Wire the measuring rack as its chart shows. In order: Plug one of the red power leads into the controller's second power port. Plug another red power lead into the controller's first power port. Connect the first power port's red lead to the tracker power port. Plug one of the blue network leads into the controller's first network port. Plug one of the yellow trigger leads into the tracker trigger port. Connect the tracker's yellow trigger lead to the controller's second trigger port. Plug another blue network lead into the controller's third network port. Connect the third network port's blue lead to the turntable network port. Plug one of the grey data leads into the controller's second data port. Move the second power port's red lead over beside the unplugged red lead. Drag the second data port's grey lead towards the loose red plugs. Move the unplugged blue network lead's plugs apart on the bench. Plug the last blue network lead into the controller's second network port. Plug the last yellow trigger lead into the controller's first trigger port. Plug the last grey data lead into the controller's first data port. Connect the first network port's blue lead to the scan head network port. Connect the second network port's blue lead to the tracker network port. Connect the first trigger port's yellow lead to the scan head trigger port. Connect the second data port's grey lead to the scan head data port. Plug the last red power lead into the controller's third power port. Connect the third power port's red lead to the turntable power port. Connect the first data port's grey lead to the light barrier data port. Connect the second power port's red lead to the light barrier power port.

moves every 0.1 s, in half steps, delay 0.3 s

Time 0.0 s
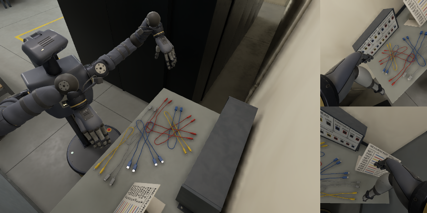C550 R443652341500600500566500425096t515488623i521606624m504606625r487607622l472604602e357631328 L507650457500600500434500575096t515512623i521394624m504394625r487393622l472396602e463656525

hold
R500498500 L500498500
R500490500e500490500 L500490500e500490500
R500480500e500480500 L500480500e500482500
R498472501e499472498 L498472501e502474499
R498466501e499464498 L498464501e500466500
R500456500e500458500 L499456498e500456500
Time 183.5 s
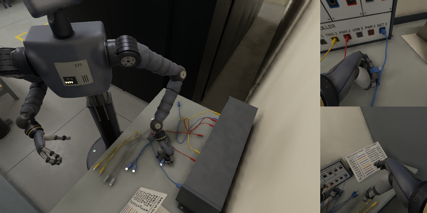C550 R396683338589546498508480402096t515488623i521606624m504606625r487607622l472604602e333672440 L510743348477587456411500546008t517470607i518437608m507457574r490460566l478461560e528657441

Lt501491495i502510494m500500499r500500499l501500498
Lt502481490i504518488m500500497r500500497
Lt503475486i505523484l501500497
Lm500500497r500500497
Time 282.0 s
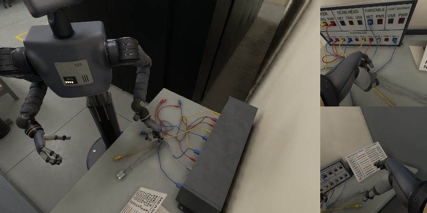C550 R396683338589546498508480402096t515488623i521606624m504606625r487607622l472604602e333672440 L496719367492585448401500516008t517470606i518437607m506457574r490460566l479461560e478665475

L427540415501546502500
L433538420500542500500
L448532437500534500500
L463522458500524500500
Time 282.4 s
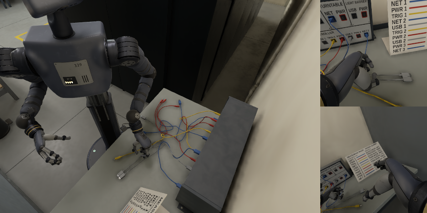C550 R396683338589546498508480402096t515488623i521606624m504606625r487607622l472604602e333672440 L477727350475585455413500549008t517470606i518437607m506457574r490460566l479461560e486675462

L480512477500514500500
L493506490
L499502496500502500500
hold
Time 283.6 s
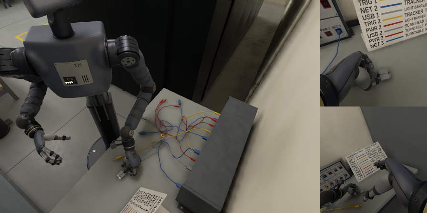C550 R396683338589546498508480402096t515488623i521606624m504606625r487607622l472604602e333672440 L461740331464586464424496565002t518466605i518440606m506457573r490460565l479461559e486685441

Lt499503502i499497502m500500502r500500502l500500501
Lt499504502r500500501
Lt499500502i500502502m500500502
Lt499498502
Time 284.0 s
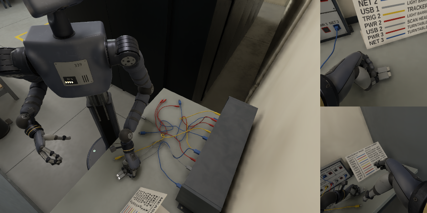C550 R396683338589546498508480402096t515488623i521606624m504606625r487607622l472604602e333672440 L461744330465586464423495563000t518463604i519443606m506457572r490460565l478461558e482686439

Lt500497501
Lt500497500i500505500
Lt500497500i500505500
Lt500498500i501505499
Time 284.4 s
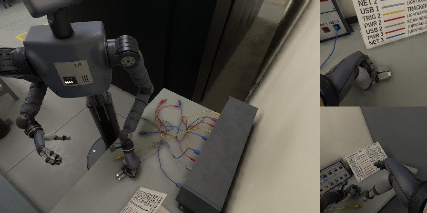C550 R396683338589546498508480402096t515488623i521606624m504606625r487607622l472604602e333672440 L461744330465587464423495563000t517463606i519444608m506457574r490460566l478461559e482686439

Lt500501499i501505498
Lt500495497i501506497m500500499
Lt502485491i503514490m500500497r500500498l501500498
Lt503476484i505520483r500500497
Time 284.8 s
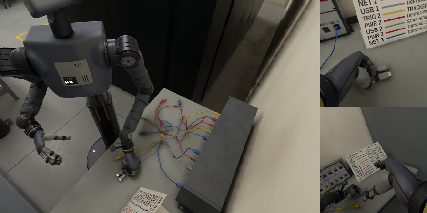C550 R396683338589546498508480402096t515488623i521606624m504606625r487607622l472604602e333672440 L461744331465587464423495563000t518462607i519447609m507457574r490460566l478461559e482686439

Lt504474481i506522480m500500497l501500497
Lm500500497r500500497
Li506523480m500500497r500500497l501500498
Lm500500497l500500498
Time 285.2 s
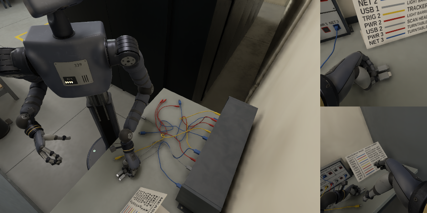C550 R396683338589546498508480402096t515488623i521606624m504606625r487607622l472604602e333672440 L461744331465587464423495563000t518462607i519448609m507457572r490460564l479460558e482686439

Lm500500497r500500497l500500498
hold
Lm500500497r500499497l500499498
hold
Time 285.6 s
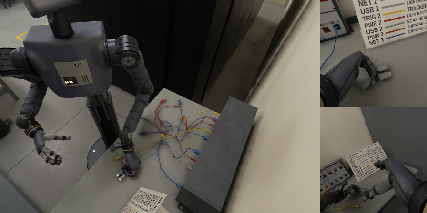C550 R396683338589546498508480402096t515488623i521606624m504606625r487607622l472604602e333672440 L461744331465587464423495563000t518462607i519448609m507456568r490460561l479460555e482686439

L502498499
L508488497500498500500i506523479m500499498r499499498l500499498
L516480495500492500500
L526484505500482500500
L533492518500474500500t504474480m500499499r500498499
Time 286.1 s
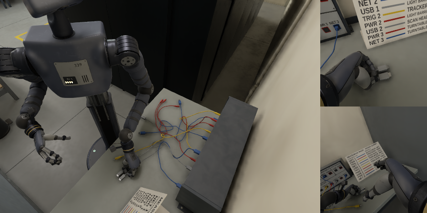C550 R396683338589546498508480402096t515488623i521606624m504606625r487607622l472604602e333672440 L461744331465587464423495563000t518462607i519448609m507456565r490459558l479459553e483686439

L538498524500468500500
L540498523500468500500
L537500520500470500500e481498514
L532504516500474500500e498500504
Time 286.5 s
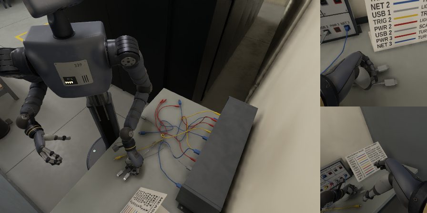C550 R396683338589546498508480402096t515488623i521606624m504606625r487607622l472604602e333672440 L467741332471587459414495551000t517461607i519448609m507455563r490458556l478459551e480686442

L517516510500484500500e502500499
L505522504t504475481i506523480e498502497
L500514500t503483488i504514487m500501503r500501502l500501501
Lt500501496i500497495m500503505r500501504l500501503
